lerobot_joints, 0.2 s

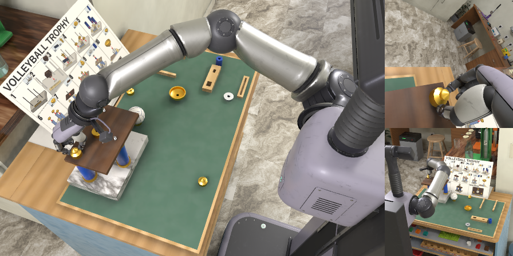R joints 114 7 56 67 -66 -38 18, 619 88 176, 0 0 -100, 81 58 0, 6, tips 8 28 103, 13 55 104, 6 38 58, -9 35 52. Torso joints 742. Base. Camera 207 372 866, 19 -53 -83, -94 -33 -1
{"j1.pos": 114.1, "j2.pos": 7.4, "j3.pos": 56.2, "j4.pos": 66.6, "j5.pos": -65.9, "j6.pos": -38.4, "j7.pos": 17.8, "grip.pos": 8, "thumb_x.pos": 8.1, "thumb_y.pos": 27.7, "thumb_z.pos": 102.8, "index_x.pos": 13.2, "index_y.pos": 54.9, "index_z.pos": 104.4, "middle_x.pos": 5.8, "middle_y.pos": 37.9, "middle_z.pos": 57.6, "ring_x.pos": -8.6, "ring_y.pos": 34.8, "ring_z.pos": 52.4, "t1.pos": 742.3, "forward.pos": 0.0, "left.pos": 0.0, "turn_left.pos": 0.0}

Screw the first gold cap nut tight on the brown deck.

{"j1.pos": 114.1, "j2.pos": 7.2, "j3.pos": 56.2, "j4.pos": 66.6, "j5.pos": -65.8, "j6.pos": -38.5, "j7.pos": 18.0, "grip.pos": 22, "thumb_x.pos": 10.2, "thumb_y.pos": 18.9, "thumb_z.pos": 104.4, "index_x.pos": 14.2, "index_y.pos": 61.1, "index_z.pos": 105.0, "middle_x.pos": 5.8, "middle_y.pos": 37.9, "middle_z.pos": 56.9, "ring_x.pos": -8.6, "ring_y.pos": 34.8, "ring_z.pos": 52.5, "t1.pos": 742.3, "forward.pos": -0.1, "left.pos": 0.0, "turn_left.pos": 0.0}
